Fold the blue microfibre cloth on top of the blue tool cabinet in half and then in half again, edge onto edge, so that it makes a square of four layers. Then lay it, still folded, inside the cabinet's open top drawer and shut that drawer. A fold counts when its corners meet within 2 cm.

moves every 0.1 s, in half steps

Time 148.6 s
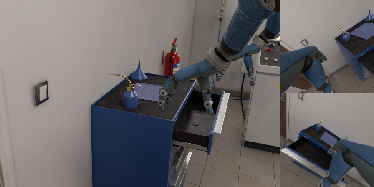C521 R633631653500600500406500533154t526483696i537667699m507668700r478668694e654486576 L548621532500600500594500467154t526517696i537333698m507332700r478331694e576500422

R502496496 L502496496
Re507502512
Re532494517
Re553488523
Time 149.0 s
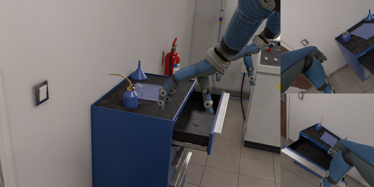C521 R633631653500600500406500533154t526483696i537667699m507668700r478668694e657485576 L548621532500600500594500467154t526517696i537333698m507332700r478331694e576500422

Re562488524
Re566488524
Re566490524 L502498496
R499494497t500502501i500498501m500498500r500498500e565494526
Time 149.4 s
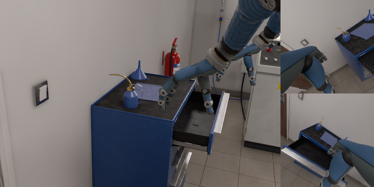C521 R633632653501600499406501533154t526483696i537667699m507668700r478668694e669482578 L548621532500600500594500467154t526517696i537333698m507332700r478331694e576500422

R491496505502506501500t500510502i500490501m500489500r500489500e556498526
R479498512502514501500t500511501i500489501m500488500r500488500e530504521
R463500522502524501500t500515501i500488500m500488500r500488500
R451500530501530503500t500511500i500489500m500488500r500488500
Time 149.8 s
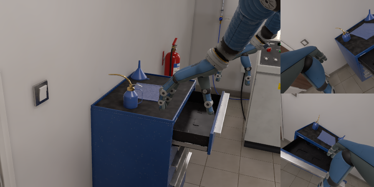C521 R629632656501600499409501542129t527498698i537652700m507654700r478654694e675481580 L548621532500600500594500467154t526517696i537333698m507332700r478331694e576500422

R445500534502534501500t500511500i500489500m500488500r500488500
R444502536504536502500t500511500i500489500m500488500r500488500
R445500538504538502500t500511500i500489500m500488500r500488500
R445500538504540502500t500511500i500489500m500488500r500488500e449520505
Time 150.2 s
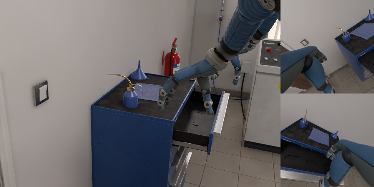C521 R618633663501600499421501561099t527512698i537637700m507637700r478637694e666483579 L548621532500600500594500467154t526517696i537333698m507332700r478331694e576500422

R445500538504540502500t500510500i500489500m500488500r500488500e444522502
R443500537505540503500t500509500i500488500m500488500r500488500e438526500
R443500537505538503500t500509500i500488500m500488500r500488500e433528497
R443498537505540503500t500509500i500488500m500488500r500488500e438530500
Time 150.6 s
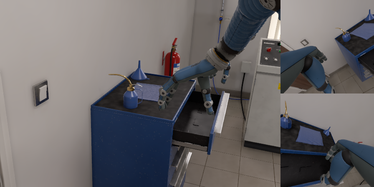C521 R608634670501600500438500579072t527524698i537622700m507622700r478622694e657486578 L548621532500600500594500467154t526517696i537333698m507332700r478331694e576500422

R443502537504540502500t500509500i500488500m500488500r500488500e463528518
R442500539504540502500t500510500i500487500m500488500r500488500e514526555
R441500541503540504500t500510500i500487500m500488500r500488500e528530573
R444496540503540504500t500511500i500487500m500488500r500488500e504536562
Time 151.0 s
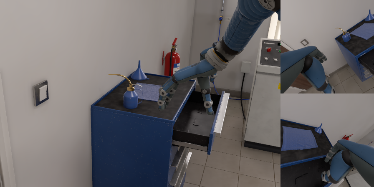C521 R598636677501600500461500592044t527536698i537605700m507606700r478606694e660489585 L548621532500600500594500467154t526517696i537333698m507332700r478331694e576500422

R444498540505540504500t500511500i500494500m500495500r500495500
R440498538505538503500t500512500i500495500m500494500r500495500
R438500537504538502500t500503500m500499500
R440500538504538502500t500509498i500492498m500495499
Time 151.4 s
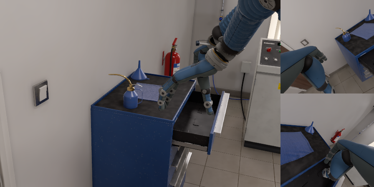C521 R588636685501600501484499599027t527546698i537598700m507600700r478599694e654495590 L547621532500600500594500467154t526517696i537333698m507332700r478331694e576500422

R445502538503538504500t500505500i500499500m500498500e432564528
R446502539503538504500t500511497i500495498m500497499e431568525
R445504538504536502500t499499500i500503500m500501500e430574527
R443504537504536502500t499499500m500501500e428580526
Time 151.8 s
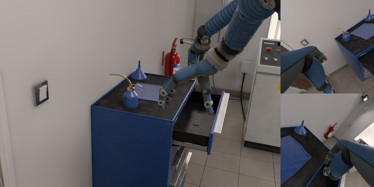C521 R578637692501600501509499600017t527554697i537596699m507598699r478599694e644505594 L548621532500600500594500467154t526517696i537333698m507332700r478331694e576500422

R442508535504532502500t500497502
R445510534504528502500i500501501
R450514532504522502500
R453514531504516502500
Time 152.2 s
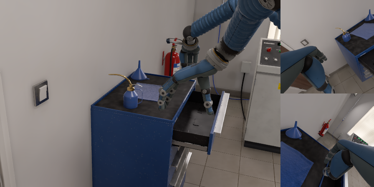C521 R568640699502600501526498596020t527552698i537598700m507598699r478599694e633517598 L548621532500600500594500467154t526517696i537333698m507332700r478331694e576500422

R459516527503510504500
R460518525503508504500
R463522522
R464524521
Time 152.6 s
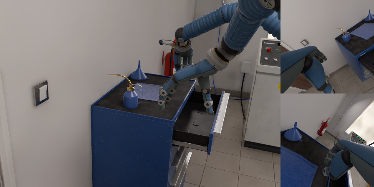C521 R560644704502600501531498595020t527552698i537598700m507598699r478599694e627529600 L548621532500600500594500467154t526517696i537333698m507332700r478331694e576500422

R466524522504500502500
R471522520
R479514512
hold
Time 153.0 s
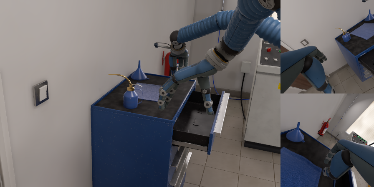C521 R555649707502600502532498595020t527552698i537598700m507598699r478599694e622540603 L548621532500600500594500467154t526517696i537333698m507332700r478331694e576500422

R501498498
hold
hold
R495510496
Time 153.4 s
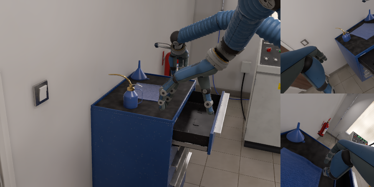C521 R555649708501600503531497595020t527552698i537598700m507598699r478599694e622540602 L548621532500600500594500467154t526517696i537333698m507332700r478331694e576500422

R489526495502498501500
R485544493
R485548493501498503500
R487544494501498503500
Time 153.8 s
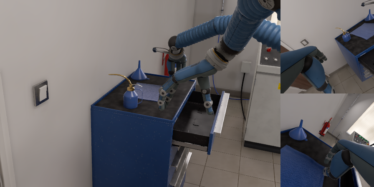C521 R552657707501600503531497595020t527552698i537598700m507598699r478599694e620545603 L548621532500600500594500467154t526517696i537333698m507332700r478331694e576500422

R494536495e490562513
R498528495
R501524494
R503514495
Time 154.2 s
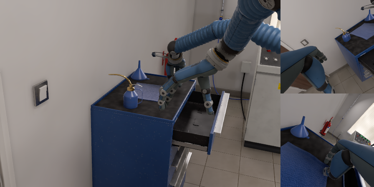C521 R551663707501600503530497595020t527552698i537598700m507598699r478599694e619550603 L548621532500600500594500467154t526517696i537333698m507332700r478331694e576500422

hold
hold
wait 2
R504498495
R504500495t500499499
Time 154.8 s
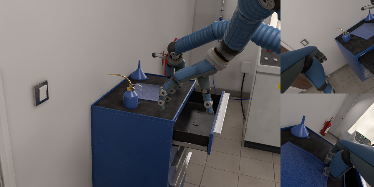C521 R551663707500600503530497595020t527552698i537598700m507598699r478599694e619551604 L548621532500600500594500467154t526517696i537333698m507332700r478331694e576500422

hold
R502500496
R502500496
Rt500501500i500498499r500494500
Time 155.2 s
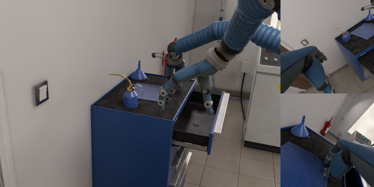C521 R551664707500600503530497595020t526552697i537598700m507598699r478599694e619551604 L548621532500600500594500467154t526517696i537333698m507332700r478331694e576500422

R504502495t501506499i500495499m500498500
Rt501512497i500493498m500497499
Rt501512497i500493498m500497499
Rt501506499i500496499m500498499r500499500
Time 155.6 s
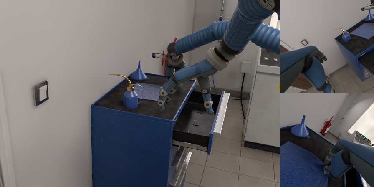C521 R551664707500600503530497595004t527563695i537590698m507595698r478593694e619551604 L548621532500600500594500467154t526517696i537333698m507332700r478331694e576500422

Rt500499501i500500501r500499500
Rt500495502i500502501m500500501r500498500
Rt499494502i500502501r500498500
R503500495t499494502r500498500
R503502495
Rt500496501r500499500
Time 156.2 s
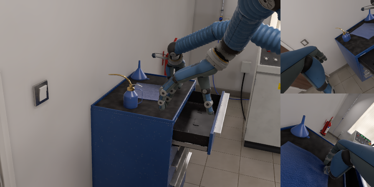C521 R551664707500600503530497595008t527560696i537592699m507594699r478590694e619552604 L548621532500600500594500467154t526517696i537333698m507332700r478331694e576500422

Rt500496501i500501500r500499500
Rt500495501
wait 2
Rt500503500i500496500m500498500
R503504493t501513496i500491497m500495498
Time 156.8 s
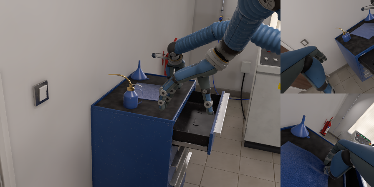C521 R551664707500600503530497595006t527560696i537591699m507593699r478589694e619552604 L548621532500600500594500467154t526517696i537333698m507332700r478331694e576500422

Rt503524491i499485494m500493497
Rt503524491i499486495m500493498r500499500
Rm500495499
hold
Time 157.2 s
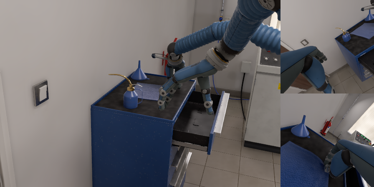C521 R551664707500600503530497595000t526567694i536589699m507588697r478588694e618552604 L548621532500600500594500467154t526517696i537333698m507332700r478331694e576500422

Rt504521492i500484494m501495498r500498500
hold
Ri500483494r500498500
Rt503521492
R504488495
R503474495t503522491m500495498r500499500
R492460489i498483493m500494498
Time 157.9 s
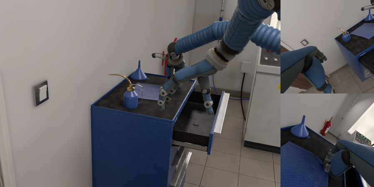C521 R551663707500600503530497595000t527568695i538589699m508587697r478586694e619551603 L548621532500600500594500467154t526517696i537333698m507332700r478331694e576500422

R474450481r500499500
R453448469i499482493
R441454461
R438466453501498498500
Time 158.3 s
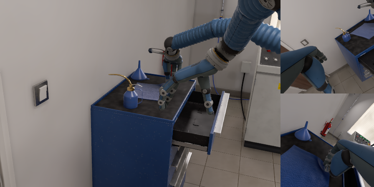C521 R544655704500600503530497595000t527569694i538589699m507587697r478585694e616550601 L548621532500600500594500467154t526517696i537333698m507332700r478331694e576500422

R440476448501496498500t503522491
R444484441500494500500r500499500
R446488435500494500500
R449492430498494499500m500494498
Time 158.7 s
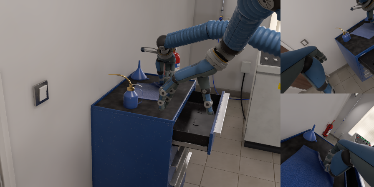C521 R533653695501600503528497596000t527569694i538589699m507587697r478584694e611553595 L548621532500600500594500467154t526517696i537333698m507332700r478331694e576500422

R450494428498494499500
R453496425498494499500
R460496424t503522491
R466496420i498481493
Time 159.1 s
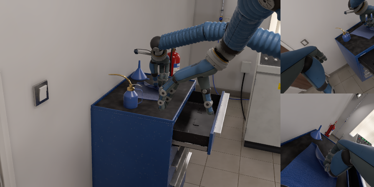C521 R524653683502600502525497597000t527570694i538589699m507586698r478584694e606554589 L548621532500600500594500467154t526517696i537333698m507332700r478331694e576500422

R472496418499498502500
R476494414r500499500e479506470
R482492415m501494497e483500470
R489480415500500500500e488490470
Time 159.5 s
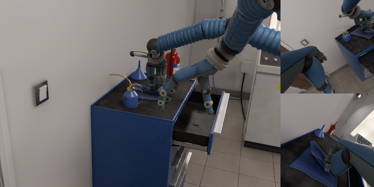C521 R519652669500600503524497597000t526570694i537588700m507586698r478584694e604547582 L548621532500600500594500467154t526517696i537333698m507332700r478331694e576500422

R498470420
R507454428
R518440442
R528434460
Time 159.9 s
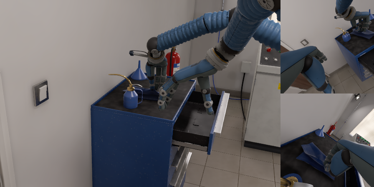C521 R519647657500600504524496597000t526570694i537588700m507586698r478583694e605536574 L548621532500600500594500467154t526517696i537333698m507332700r478331694e576500422

R531440477
R526456488
R515476496
R508490497
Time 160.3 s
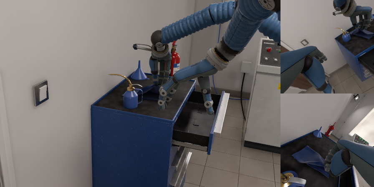C521 R523639654500600503524497597000t526570694i537588700m507586698r478583694e608527572 L548621532500600500594500467154t526517696i537333698m507332700r478331694e576500422

hold
hold
hold
Rt504519492m500497499
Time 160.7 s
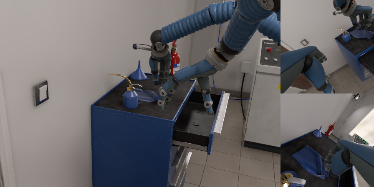C521 R523639654501600503524497597000t526572694i537587699m508583696r478583694e608527572 L548621532500600500594500467154t526517696i537333698m507332700r478331694e576500422

R504494497
R504494497t500492504i500496500m499500503r500497500
Ri500496500m500501503r500501500
Rt501494504m500501502r500502500
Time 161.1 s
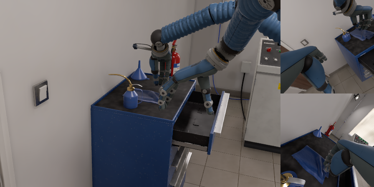C521 R523639654501600502524497597000t525567696i537586700m507584699r478582694e608527572 L548621532500600500594500467154t526517696i537333698m507332700r478331694e576500422

R504502495t501497501i500499499m500502500r500503500
R509518491500502500500t501496501i500504500m500505500r500505500
R513538486500504500500t501491500i500509500m500510500r500510500
R517556482t501489500i500510500m500511500r500512500
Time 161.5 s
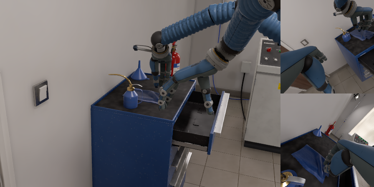C521 R524642653501600502525498597003t526561698i537589700m507589699r478589694e608528572 L548621532500600500594500467154t526517696i537333698m507332700r478331694e576500422

R517564482502504501500
R518568480502506501500t500496500i500504500
R517566482
R515558483500504500500
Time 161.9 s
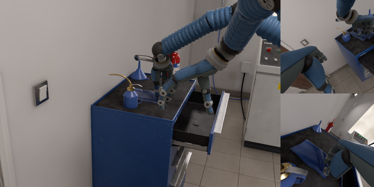C521 R527654650501600503528497596018t527553698i537597700m507597699r478597694e605532570 L548621532500600500594500467154t526517696i537333698m507332700r478331694e576500422

R512548488500502500500e482548511
R508540493500502500500
R506530496
R504518497
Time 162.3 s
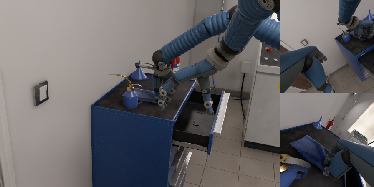C521 R528663649501600503529497596018t526553698i537597700m507597699r478597694e603536570 L548621532500600500594500467154t526517696i537333698m507332700r478331694e576500422

hold
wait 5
R502500496m500501501
hold
R503502495
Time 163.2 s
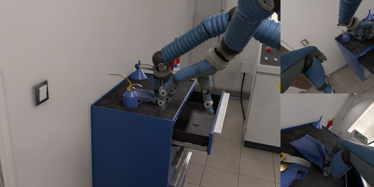C521 R528663649501600503529497596018t526553698i537597700m507597700r478597694e603537570 L548621532500600500594500467154t526517696i537333698m507332700r478331694e576500422

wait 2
Rt500501500i500499500m500498500r500498500
R504500497t500504500i500495500m500494500r500495500
R503500499r500495500
Rt500504500i500495500m500494500r500495500
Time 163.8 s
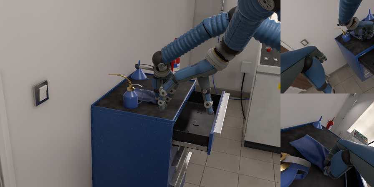C521 R528663650501600503529497596010t526556698i537592700m507592700r478593694e603537570 L548621532500600500594500467154t526517696i537333698m507332700r478331694e576500422

R504502500t500504500i500495500m500494500r500495500
Rt500504500i500495500m500494500r500495500
R504500500t500504500i500494500m500494500r500495500
Rt500504500i500494500m500494500r500495500
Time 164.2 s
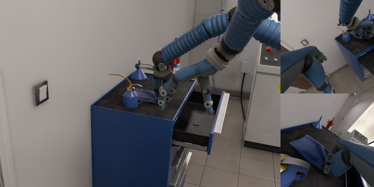C521 R528663650501600503529497596000t526561698i537587700m507584700r478586694e603537571 L548621532500600500594500467154t526517696i537333698m507332700r478331694e576500422

Rt500504500i500494500m500495500r500495500
Rt500505500i500494500r500495500
R503502495t500504499
Rt501512496i500492497m500495497
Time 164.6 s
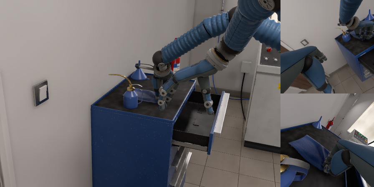C521 R528663650501600503529497596000t526561699i537582700m507582701r478581694e603537571 L548621532500600500594500467154t526517696i537333698m507332700r478331694e576500422

Rt502524492i499486495m501492496
Rt504535486i499482492m501489494
Rt504536486i499484493
hold
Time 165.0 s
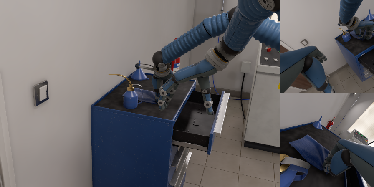C521 R528663650501600503529497596000t526564698i539579700m506582700r478581694e603537571 L548621532500600500594500467154t526517696i537333698m507332700r478331694e576500422

hold
R502482496
R502466496
R498448499
R496438500500498500500
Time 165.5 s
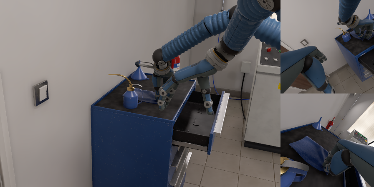C521 R528660650501600503529497596000t526565698i539580700m506582700r478581694e604534570 L548621532500600500594500467154t526517696i537333698m507332700r478331694e576500422

R492434503500496500500
R491432505
R491434505500496500500
R493434506
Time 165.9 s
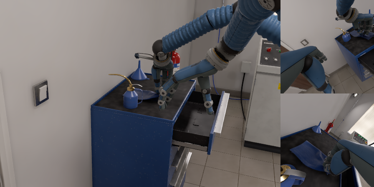C521 R527649652500600503527497596000t526565698i539580700m506582700r478581694e606529570 L548621532500600500594500467154t526517696i537333698m507332700r478331694e576500422

R496438503e508500517
R502446501500498500500e504504520
R503464499e500512515
hold
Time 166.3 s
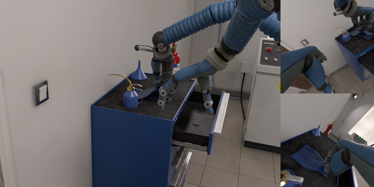C521 R526639653501600503526497596000t526565698i539580700m506582700r478581694e609525571 L548621532500600500594500467154t526517696i537333698m507332700r478331694e576500422

hold
hold
hold
hold
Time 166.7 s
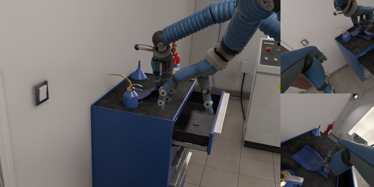C521 R526640653501600502526497597000t526565698i539580700m506582700r478581694e609526571 L548621532500600500594500467154t526517696i537333698m507332700r478331694e576500422

hold
R503488517500500500500
R505482537
R508478563
R510482573
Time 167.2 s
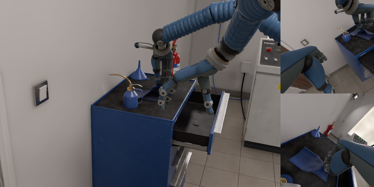C521 R526638658501600502526497596000t526565698i539580700m506582700r478581694e609527574 L548621532500600500594500467154t526517696i537333698m507332700r478331694e577500422

R509488579
R509496579
R510506578
R510514578
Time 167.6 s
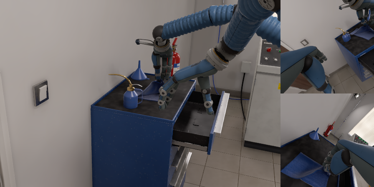C521 R527637673502600501526498596000t526565698i539580700m506582700r478581694e610535583 L548621532500600500594500467154t526517696i537333698m507332700r478331694e577500422

R513520577
R517526568
R526526530
R532524484e505490503
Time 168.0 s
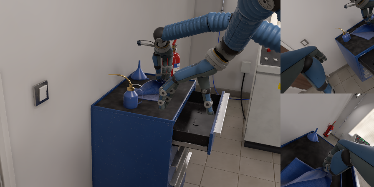C521 R530642685502600501526499597000t526565698i539580700m506582700r478581694e611544590 L548621532500600500594500467154t526517696i537333698m507332700r478331694e577500422

R533518443
R533514420
R528518416
R525524419
